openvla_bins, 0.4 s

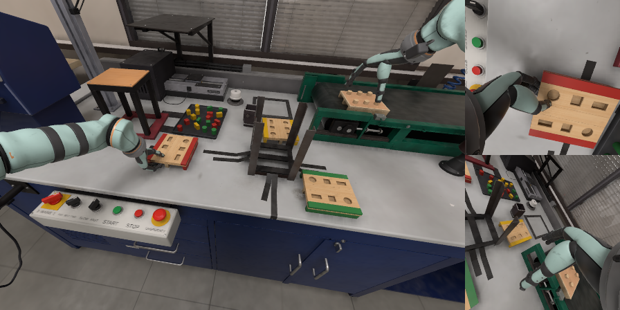R 356 -176 496, -4 72 69, -33 -66 67, 81, tips 13 -10 103, 20 89 104, 5 90 105. L -250 7 641, 50 -9 86, 35 -89 -30, 13, tips 13 -35 103, 20 -61 105, 6 -60 106. Base. Head -12 32. Camera 494, 4 -72 -69

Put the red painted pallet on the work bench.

128 128 128 128 128 128 255 128 128 128 128 128 128 128 128 128 119 133 116 110 120 135 124 127 145 129 127 123 128 128 126 128 128 128 128 128 128
